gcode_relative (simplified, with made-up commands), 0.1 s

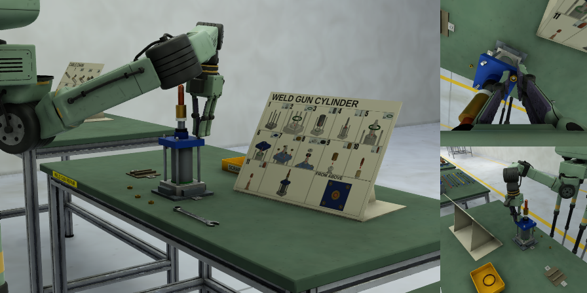R 703 38 177, -7 8 -99, 41 -91 -10, 13. Base. Camera -193 -1353 408, 56 81 -17, 82 -57 0

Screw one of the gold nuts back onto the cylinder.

G91 G1 X0.3 Y-1.5 Z0.0 A-0.8 B1.6 C-11.9 S9.6
